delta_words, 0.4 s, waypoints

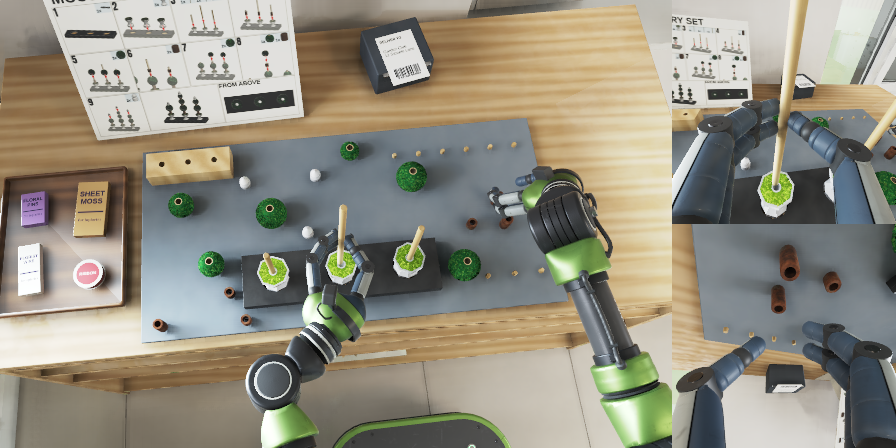R 305 977 405, -29 86 41, -83 0 -56, 34, tips 0 -26 145, 12 25 147, -12 25 147. L 3 867 270, 9 16 98, 100 0 -10, 5, tips 0 11 145, 12 -10 147, -12 -12 146. Camera 1082, -1 94 33, 100 1 0

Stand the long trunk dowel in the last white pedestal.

R open 1t500500500i500500500m500500500 L right 2 down 2 near 2 tipaway 0 close 5t500493497i500506498m500505498
